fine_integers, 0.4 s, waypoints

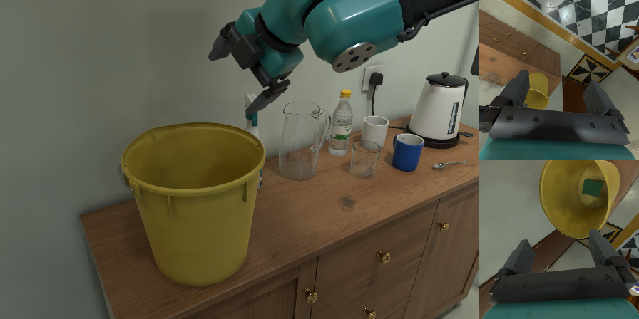R 693 -328 435, 56 -35 -75, -64 39 -66, 94. L 447 -36 564, 0 0 -100, 49 87 0, 94. Camera 581 243 621, 17 -85 -49, -98 -19 -1
69310,-32837,43512,-13032,23198,-8748,9369,44721,-3628,56422,-7995,-30379,6,9400

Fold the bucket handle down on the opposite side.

68708,-32432,43615,-13059,23222,-8704,9369,44730,-3628,56414,-7994,-30384,2,9400
